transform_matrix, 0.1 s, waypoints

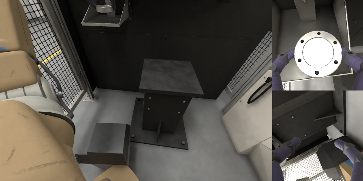R 435 -80 251, 36 90 -23, -50 -2 -87, 66, tips 0 -42 146, 0 41 146. L 482 708 781, 52 43 -74, 64 -77 0, 81, tips 0 50 146, 0 -48 146. Head 53 44. Camera 197 67 865, 43 57 -70, 80 -60 0
right matrix: 0.787 -0.499 0.364 0.435 -0.429 -0.018 0.903 -0.080 -0.444 -0.867 -0.228 0.251; gripper: 0.066; thumb: 0.000 -0.042 0.146; index: 0.000 0.041 0.146
left matrix: 0.568 0.638 0.520 0.482 0.469 -0.770 0.432 0.708 0.676 -0.001 -0.737 0.781; gripper: 0.081; thumb: 0.000 0.050 0.146; index: 0.000 -0.048 0.146
head: 0.926 0.768

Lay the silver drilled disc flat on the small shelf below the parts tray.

right matrix: 0.787 -0.499 0.363 0.435 -0.430 -0.021 0.903 -0.080 -0.443 -0.866 -0.231 0.250; thumb: 0.000 -0.041 0.146
left matrix: 0.566 0.639 0.521 0.490 0.465 -0.769 0.439 0.736 0.681 -0.006 -0.732 0.744; gripper: 0.066; thumb: 0.000 0.011 0.138; index: 0.000 0.009 0.128
head: 0.929 0.785
